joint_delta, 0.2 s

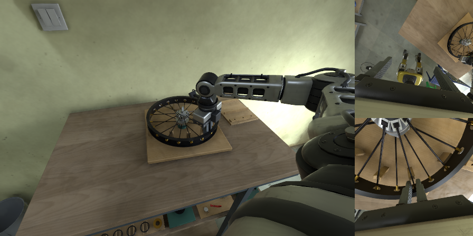R joints 53 77 -65 103 74 -86 19, 379 -433 76, -4 -13 -99, 13 -98 12, 12. L joints 135 11 -91 63 -52 115 -120, 400 48 510, 0 0 -100, 0 -100 0, 110. Torso joints 483. Base. Head -39 39. Camera 106 -54 507, 60 -49 -63, -63 -77 0

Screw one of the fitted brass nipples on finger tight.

R515429433572271374688500 L497503499509500495503500 T503 B500500500 E501500
